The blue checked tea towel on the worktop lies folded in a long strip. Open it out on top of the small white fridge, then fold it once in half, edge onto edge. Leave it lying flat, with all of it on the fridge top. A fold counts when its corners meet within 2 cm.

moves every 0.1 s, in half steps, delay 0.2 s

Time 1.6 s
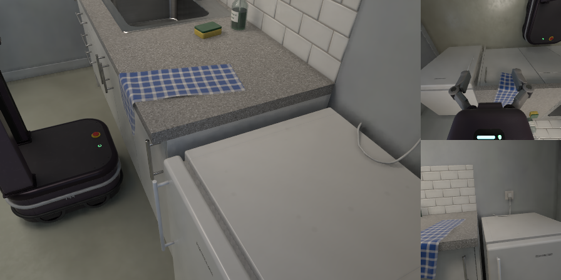C542 R383597408500600500456500590070e373548431

hold
R500504500
R500512500e500514500
R501526502e500526500
R501538502e500538500
R500550500e500544500
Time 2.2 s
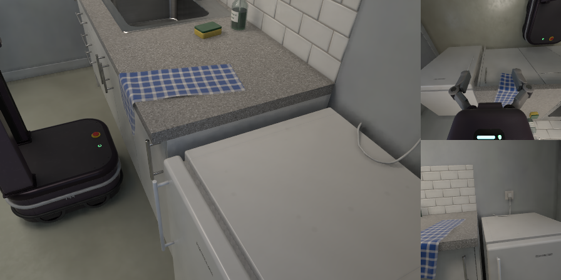C542 R383599408500600500456500590070e373549431

R502560499e500546500
R502560499e500546500
R500556500e500544500
R500558500e500544500
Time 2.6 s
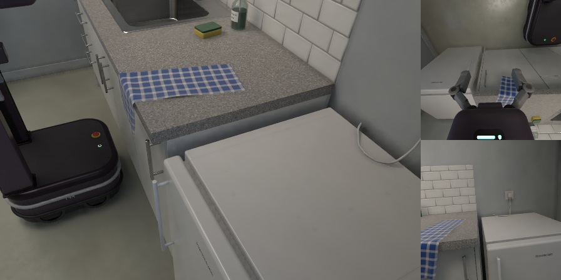C542 R383609408501600500456500590070e373558431

R500556500e500544500
R501558502e500544500
R501556502e500544500
R500558500e500544500
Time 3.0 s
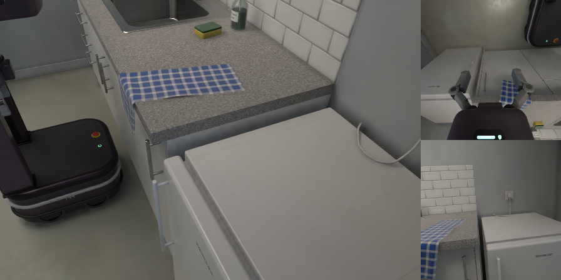C542 R383618408501600500456500590070e373568430

R500556500e500544500
R500556500e500544500
R500552500e500544500
R500540500e500540500
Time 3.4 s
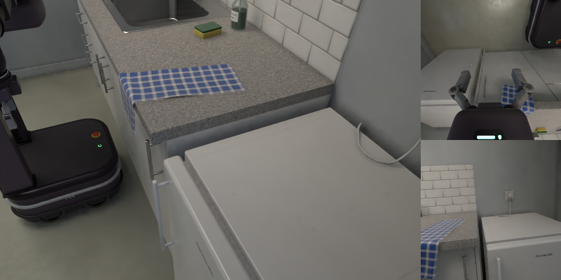C542 R383628408501600500456500590070e373578431

R500524500e500524500
hold
R501498502
hold
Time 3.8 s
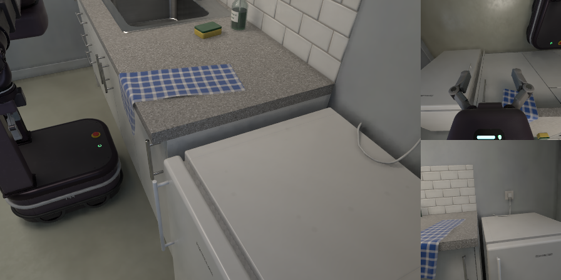C542 R383635408501600500456500590070e373587431

hold
hold
R509498508496516495460
R520498515491532492500
R533498527487552485500
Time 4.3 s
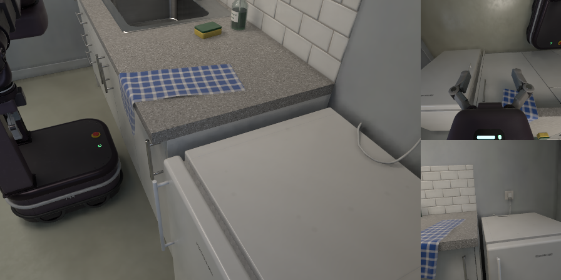C542 R383635408501600500456500590070e373586431

R542496535484566477500
R546492540484572474500
R550488542487572472500
R553488542489572468500
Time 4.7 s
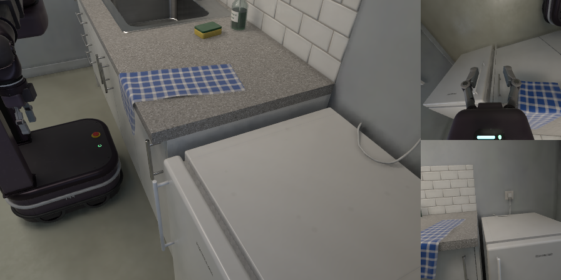C542 R389635413509599490491511599038e374586440

R558486545489572465500
R564482548492570462500
R572480552495568460500
R577480555498562460500
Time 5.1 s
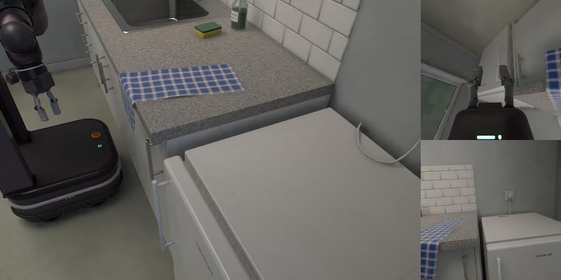C542 R401632422521594473545515588030e378586457

R583478559498558460500
R595480564499550464500
R606484571501540470500
R613490573502528480500
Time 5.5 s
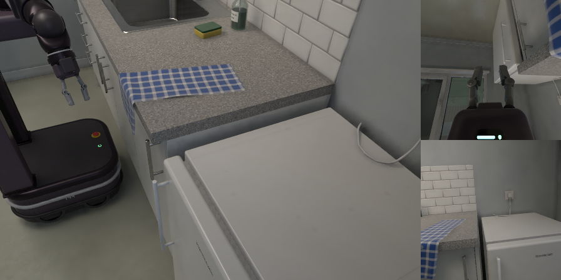C542 R417628434531585458582498557030e386586474

R615496576504516489500
R615500573503508497500
R614500572503506500500
R617500572501506502500
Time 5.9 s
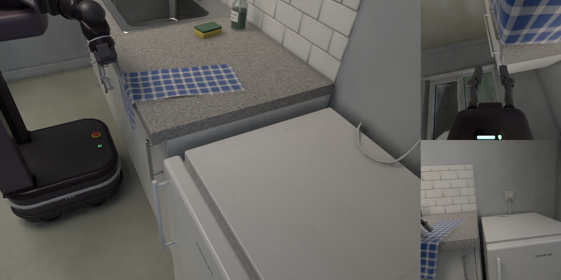C542 R440626450533581451591485537030e405586489

R617500572500506503500
R616502570498506504500
R616502570498506507500
R616502570496506508500
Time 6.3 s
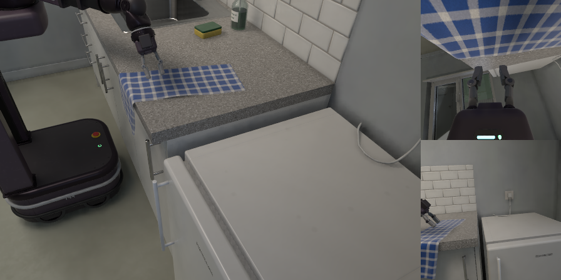C542 R465626465530581450593486532030e429586501

R617500569496506508500
R617500569495506509500
R617500569495504509500
R600500560496504508500
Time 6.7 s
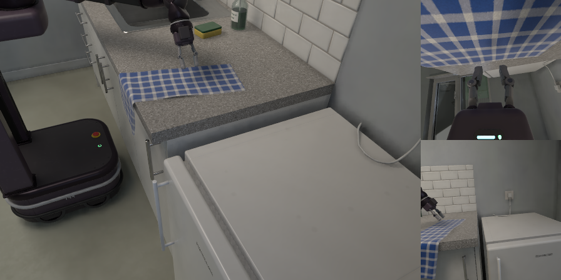C542 R490626481523582447596492528030e455586514

R574498545498504507500
R545498525498502504500
hold
hold
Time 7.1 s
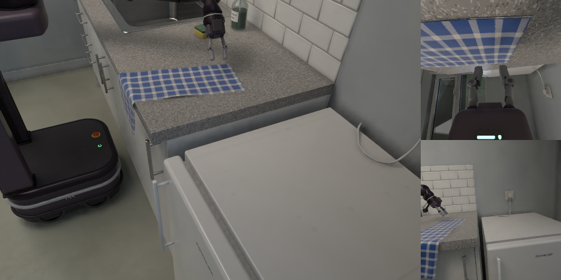C542 R511626493515581443597499525030e479586526

hold
R502510499511500504500
R503522495524500506500
R504534489539500509500
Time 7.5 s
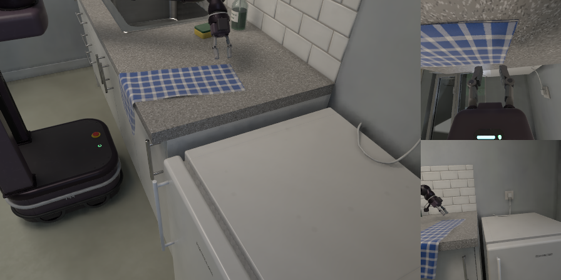C542 R513626495515581443597500525030e481586527

R504536489551500512500
R507532489556502514500
R507522489553502513500
R505512491544500513500
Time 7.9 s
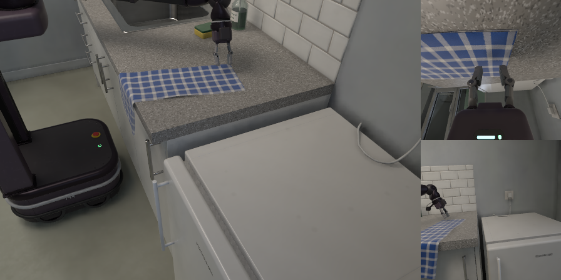C542 R514632493509594466597500524030e485586515

R502506493533500509500
R500502497517500504500
R499500498506500501500
R500498500
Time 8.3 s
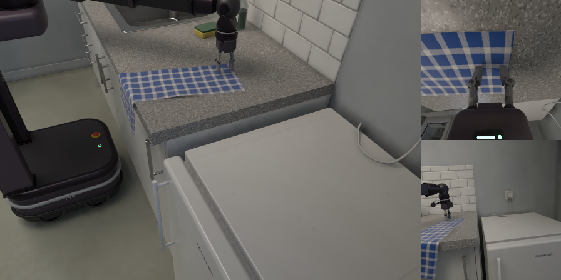C542 R515635491500600498597500524030e491586500

hold
hold
R500508500e501508502
R500518500e501518502
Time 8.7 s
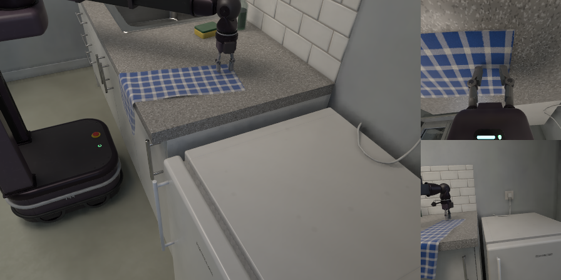C542 R515635491500600500597500524030e491586498

R500522500e500522500
R500514500e502514499
hold
R503504500500500503497
